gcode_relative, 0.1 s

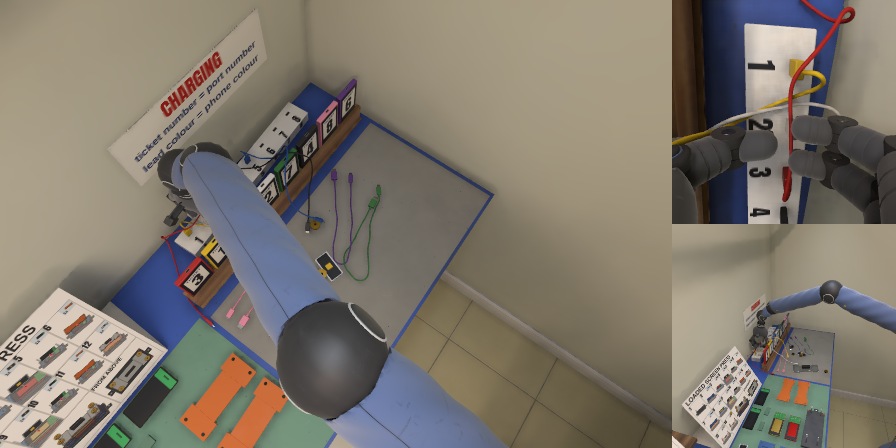R 658 -1064 894, 9 -10 -99, 71 -69 14, 9, tips 0 -17 159, 15 15 160, -15 15 160. Base. Camera 427 -610 1880, -8 -35 -94, -98 19 1

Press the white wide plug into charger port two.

G91 G1 X-0.6 Y0.1 Z-2.7 A0.0 B0.0 C0.0 S9.5
